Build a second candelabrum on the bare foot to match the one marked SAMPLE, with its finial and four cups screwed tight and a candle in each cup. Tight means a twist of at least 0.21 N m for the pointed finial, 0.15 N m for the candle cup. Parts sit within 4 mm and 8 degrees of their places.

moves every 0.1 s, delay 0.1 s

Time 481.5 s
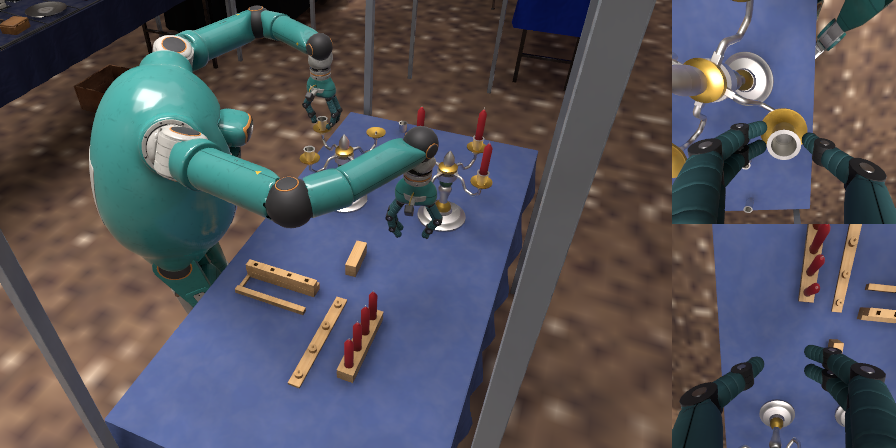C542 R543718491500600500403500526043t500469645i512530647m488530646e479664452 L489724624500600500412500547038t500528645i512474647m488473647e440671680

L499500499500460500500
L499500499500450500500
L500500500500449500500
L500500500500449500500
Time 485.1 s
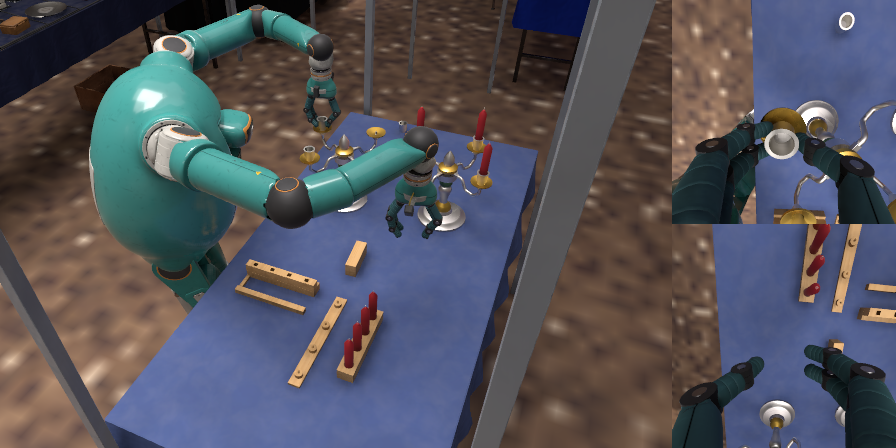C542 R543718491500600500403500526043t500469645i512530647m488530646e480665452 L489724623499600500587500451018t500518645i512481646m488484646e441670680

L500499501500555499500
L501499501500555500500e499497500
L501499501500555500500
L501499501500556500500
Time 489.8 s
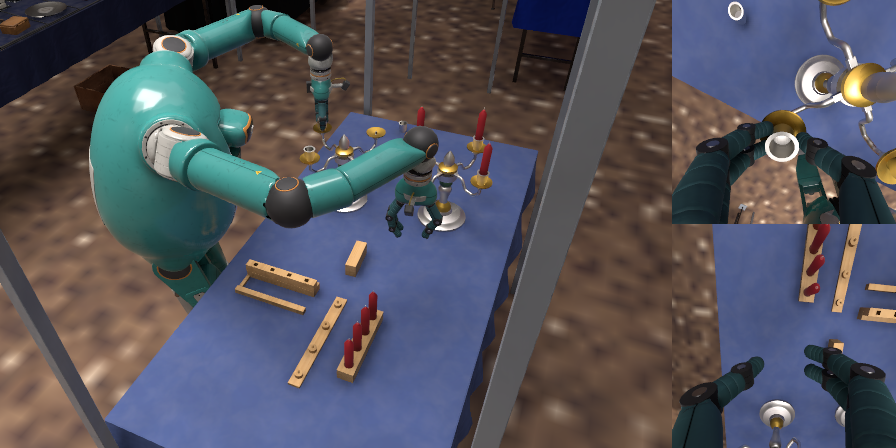C542 R543718491500600500403500526043t500469645i512530647m488530646e479664452 L489725623500600500506500400024t500521645i512480647m488479646e440670680

L500500500500509500500t500477490i500518493m500517494
L500500500500524500500t500472487i500521491m500520492
L499499500500535500500t500478490i500517493m500515494
L499499501500538500500i500518493m500517494
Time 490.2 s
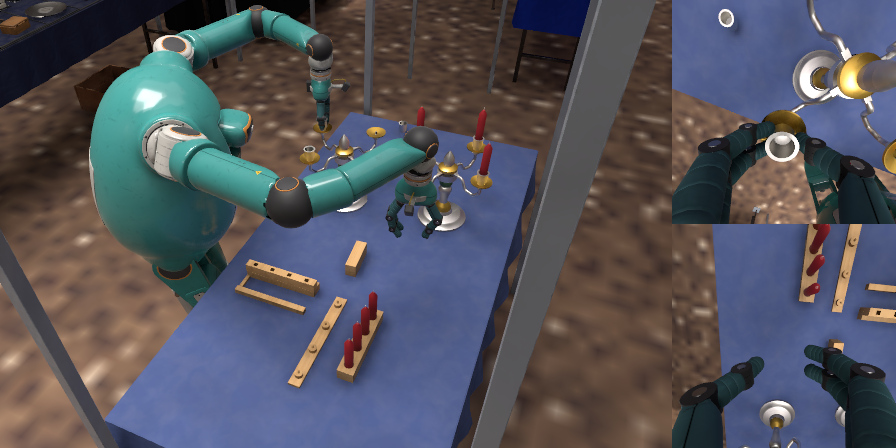C542 R543718491500600500403500526043t500469645i512530647m488530646e479665452 L489725623500600500488500401019t500518645i512482646m488481646e440670680

L499499501500529500500
L500499501500514500500
Lt500475488i500520492m500519493
Lt500472486i500522490m500521491
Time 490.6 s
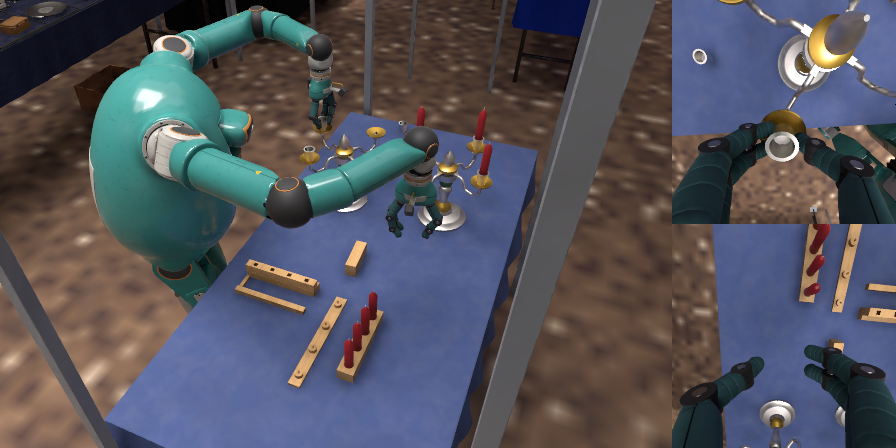C542 R543718491500600500403500526043t500469645i512530647m488530646e479664452 L489725623500600500449500414019t500519645i512483646m488482646e440671680

L499499500t500470484i500525489m500523490
L499499500500508500500
L500499501500521500500
L500499501500522500500
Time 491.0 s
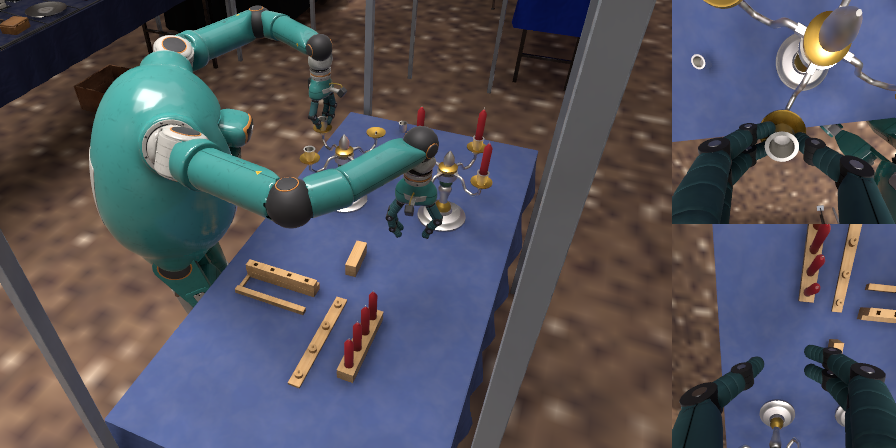C542 R543718491500600500403500526043t500469645i512530647m488530646e479664452 L488725623500600500442500419019t500518645i512483646m488482646e440671680

L500499500500512500500
hold
hold
L499499500500513500500
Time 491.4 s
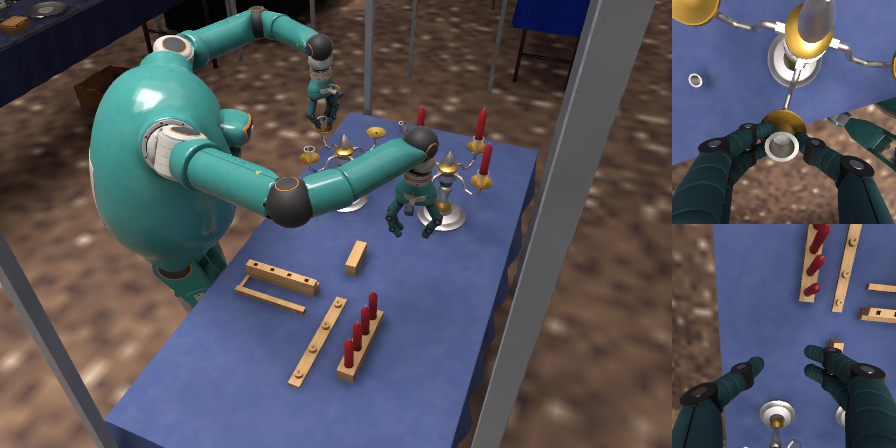C542 R543718491500600500403500526043t500469645i512530647m488530646e479664452 L489725623500600500430500429019t500518645i512483646m488482646e440671680

L499499501500525500500
L500500501500519500500
hold
hold
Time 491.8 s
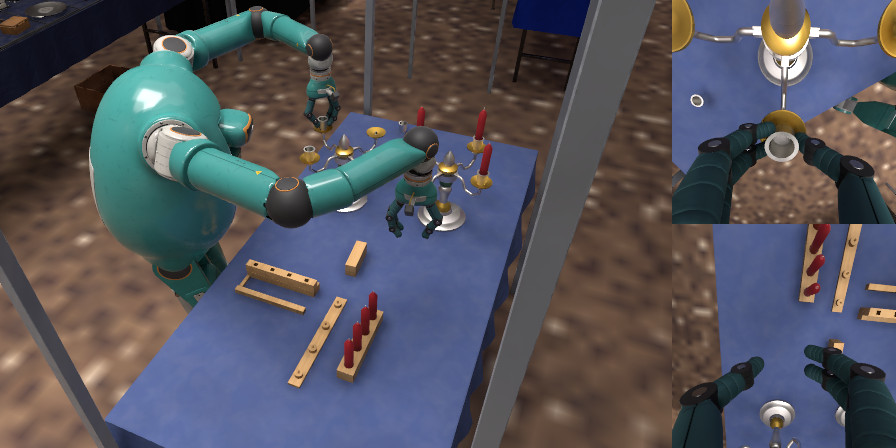C542 R543718491500600500403500526043t500469645i512530647m488530646e479664452 L489725624500600500415500447019t500518645i512483646m488482646e440671680

L499499500500514500500
L500499500500526500500
L500500500500520500500
hold
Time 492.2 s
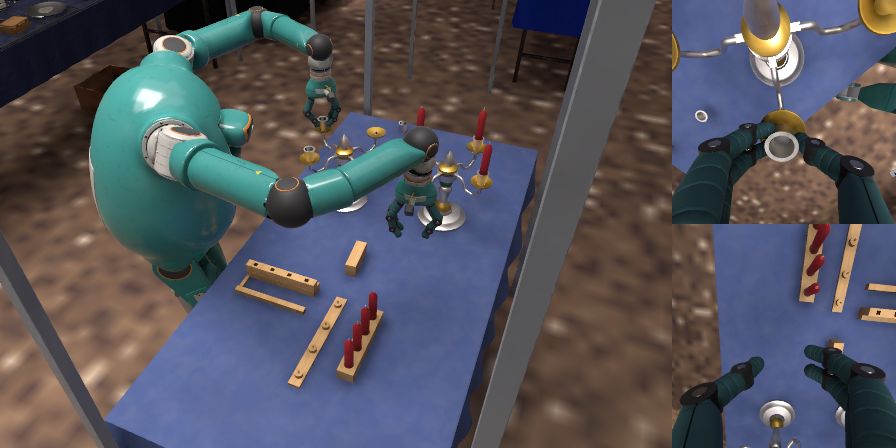C542 R543718491500600500403500526043t500469645i512530647m488530646e479665452 L489725624500600500406500467019t500518645i512482646m488482646e440671680

hold
hold
L499499500500515501500
L499499500500526501500
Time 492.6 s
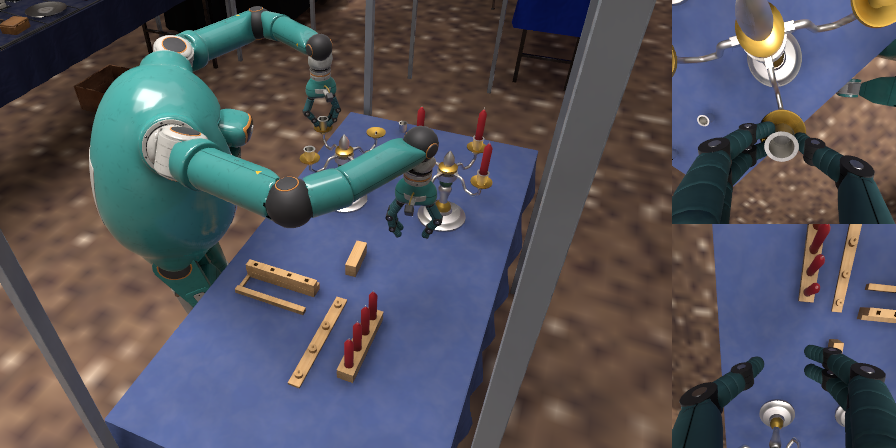C542 R543718491500600500403500526043t500469645i512530647m488530646e479664452 L489725624500600500405500469019t500518645i512482646m488482646e440671680

L500500500500520500500
hold
hold
hold
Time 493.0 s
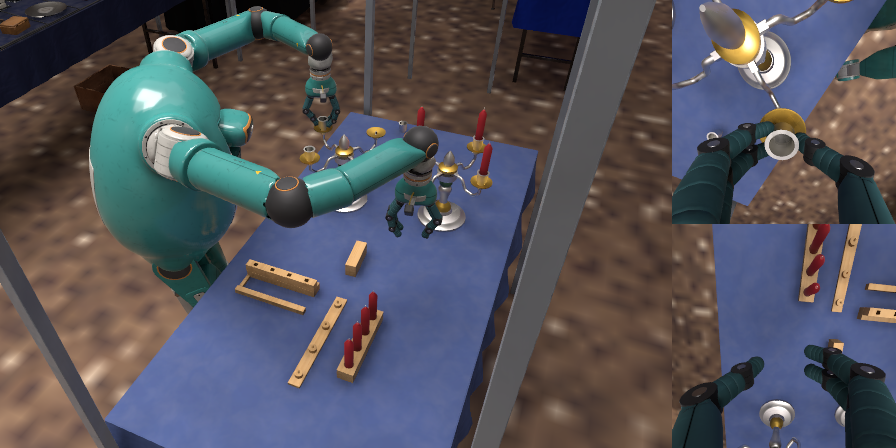C542 R543718491500600500403500526043t500469645i512530647m488530646e479665452 L488725625500600500400500494019t500518645i512481647m488483646e440671680

L500499498500508500500
L500499498500513500500
L500500498499510500500i500527487
hold
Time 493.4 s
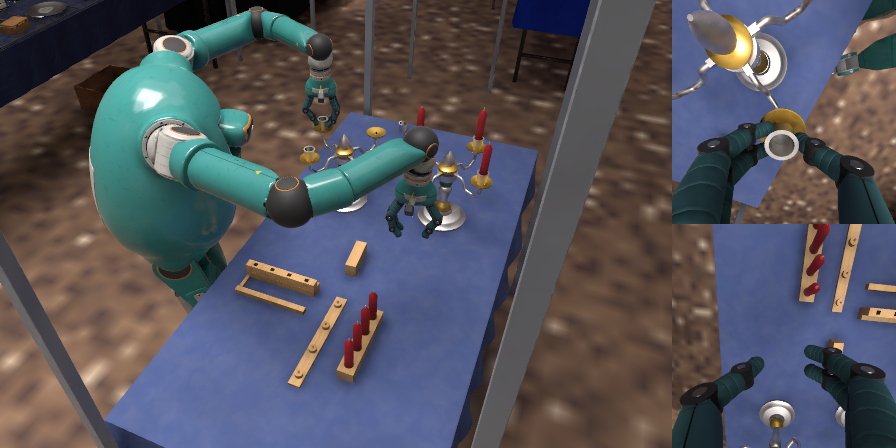C542 R543718491500600500403500526043t500469645i512530647m488530646e480665452 L489725625500600500400500504019t500518645i512481647m488483646e440671680

hold
hold
L500499498500508500500
L500499498500514500500
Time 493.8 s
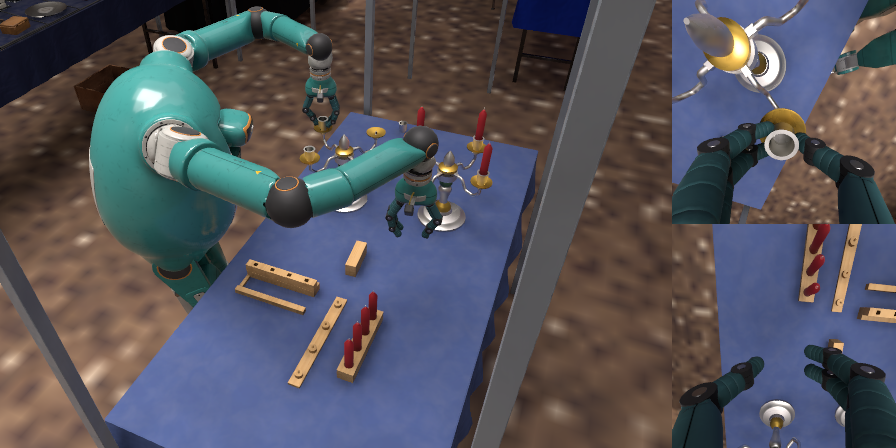C542 R543718491500600500403500526043t500469645i512530647m488530646e479664452 L488725625500600500400500507019t500518645i512481647m488484646e440671681

L500499498500510500500m500519491
hold
hold
L500499497500508500500
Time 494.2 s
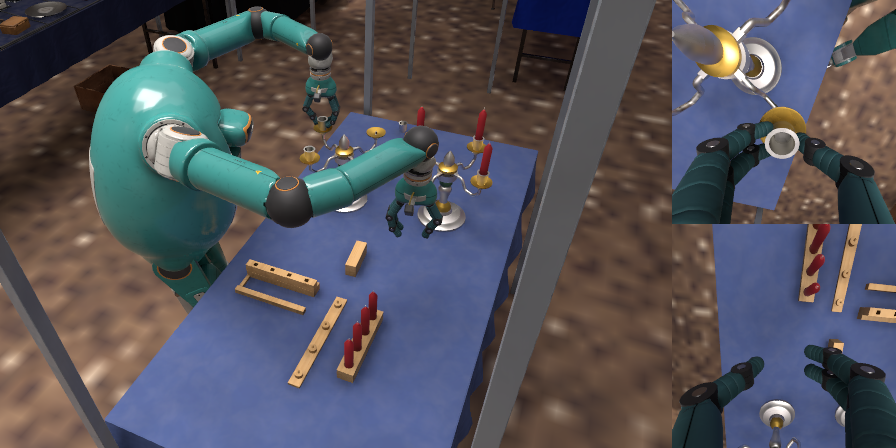C542 R543718492500600500403500526043t500469645i512530647m488530646e479665452 L488725625500600500402500518018t500518645i512481647m488485645e440671681

L500499497500514500500
L500499497500510500500i500529487m500517493
L500499496499504500500
Li500530486m500514494
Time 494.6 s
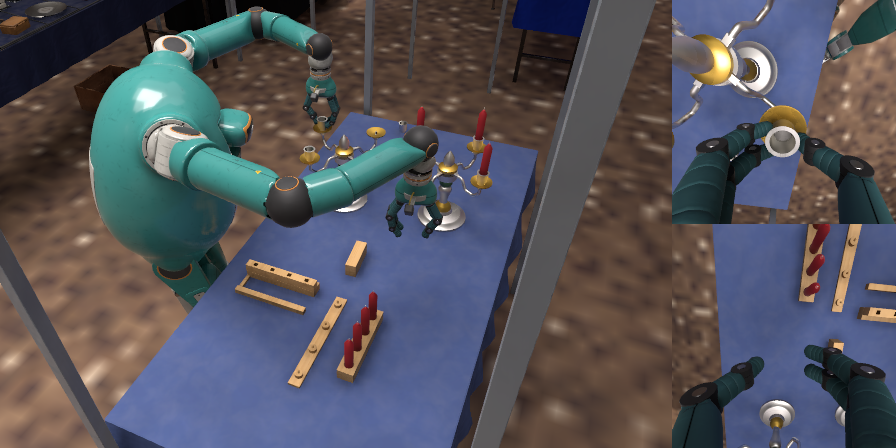C542 R543718492500600500403500526043t500469645i512530647m488530646e479664452 L489725625500600500404500530017t500518645i512480647m488488644e440672681

hold
Lt500477489i500523490m500510495
Lt500492497i500508498m500503499
Lt500501500i500499500m500499500
Lt500502500i500498500m500498500
Lt500503500i500497500m500497500
Lt500503500i500496500m500497500
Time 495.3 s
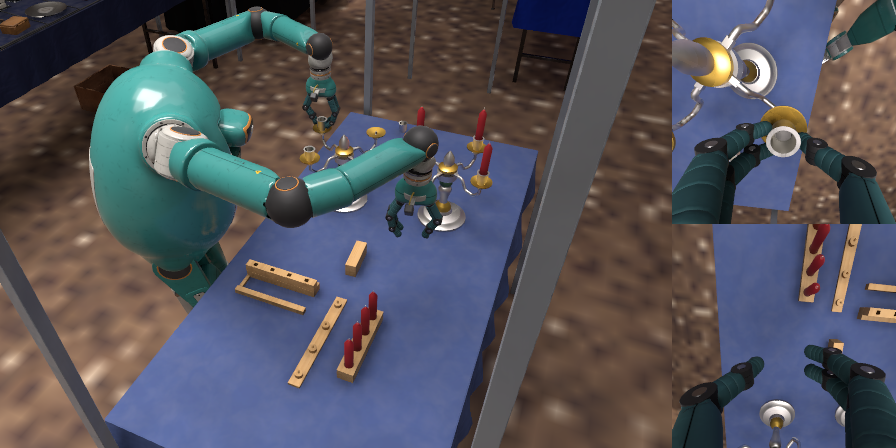C542 R543718491500600500403500526043t500469645i512530647m488530646e479664452 L488724625500600500405500530022t500521645i512479647m488486645e440672681

Lt500510500i500492500m500486501
Lt500511500m500484501
Lt500507500m500485501
Lt500502500m500495500
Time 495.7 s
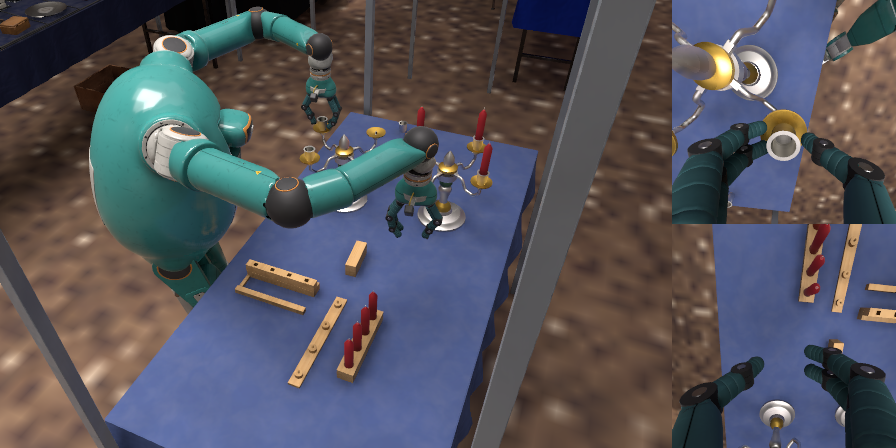C542 R543718491500600500403500526043t500469645i512530647m488530646e479665452 L488724624500600499405500531039t500530645i512472647m488474646e440672680

Lt500499500
Lm500502500
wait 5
L500500501
hold
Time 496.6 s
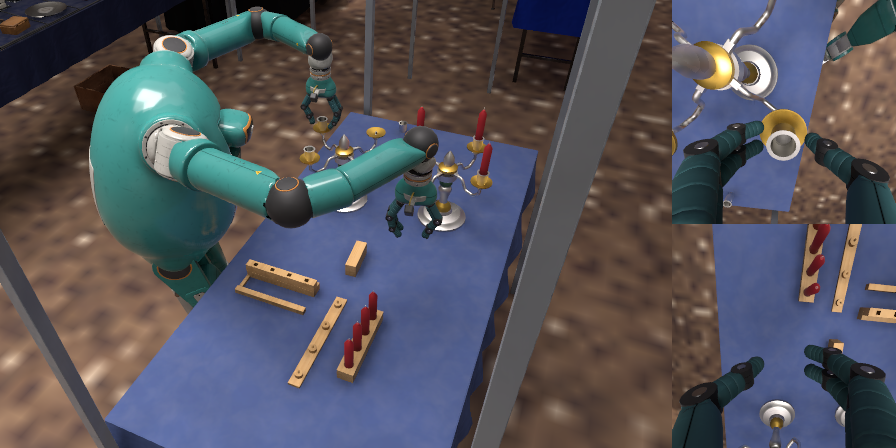C542 R543718491500600500403500526043t500469645i512530647m488530646e479665452 L488724624500600500405500531044t500531645i512470647m488470646e440672680

hold
hold
L501493500
L501485500
L500475500e501484499
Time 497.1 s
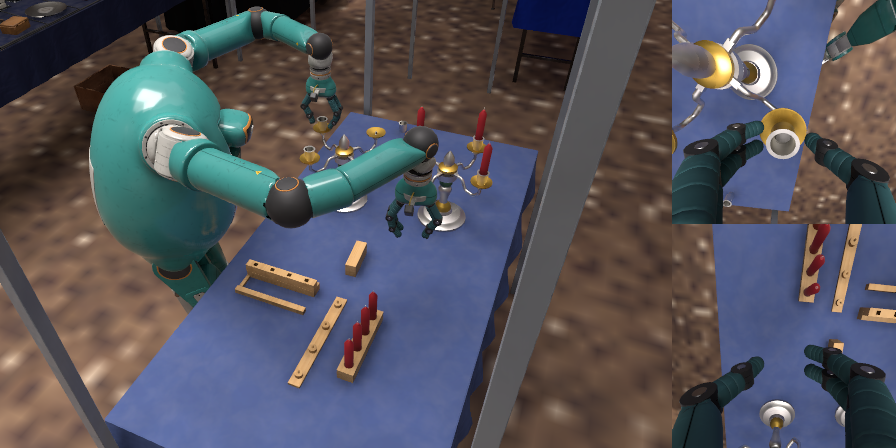C542 R543718491500600500403500526043t500469645i512530647m488530646e479665452 L489723624500600500405500531044t500531645i512470647m488470646e440671681

L499469499e501481498
L499473500
L499480500500496500500
L500491501500477501500
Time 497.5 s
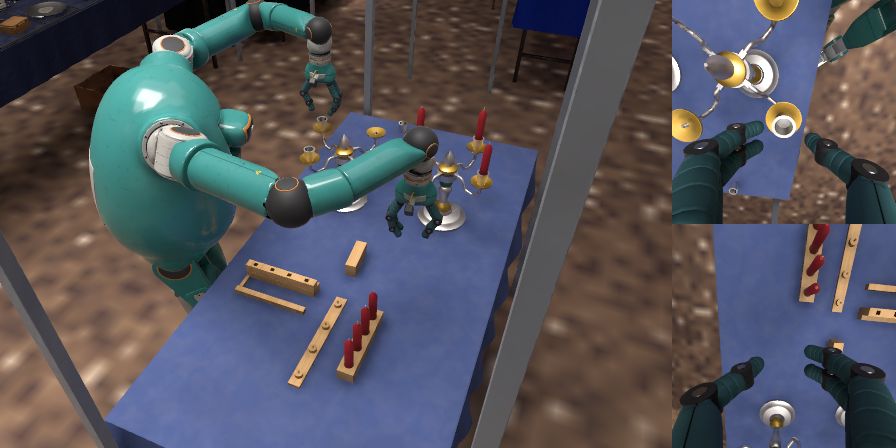C542 R543717491501600500403500526043t500469645i512530647m488530646e479664452 L488712624500600500405500531044t500531645i512470647m488470646e440664680

L501497500500456500500
L500500500501447500500
L500500500500446500500
L500500500500445500500
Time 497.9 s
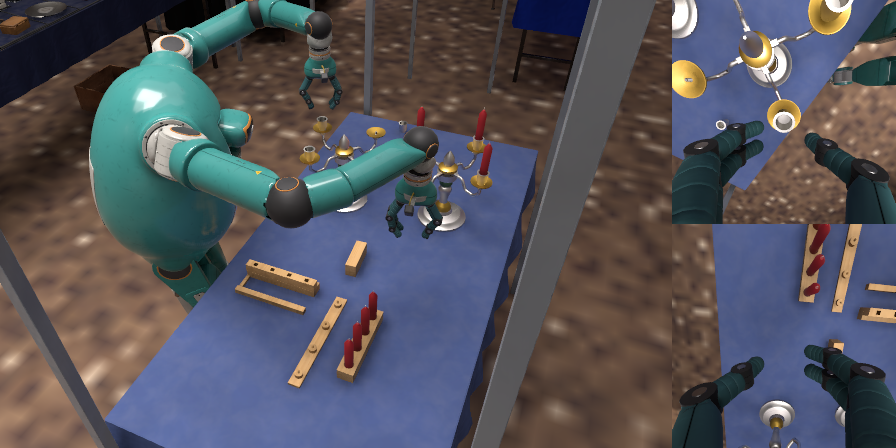C542 R543718491500600500403500526043t500469645i512530647m488530646e480665452 L488709624500600500403500477044t500531645i512470647m488470646e440663680

L500500500500444500500e499493500
L500500500500445500500
L500500500500445500500
L500501499500445500500
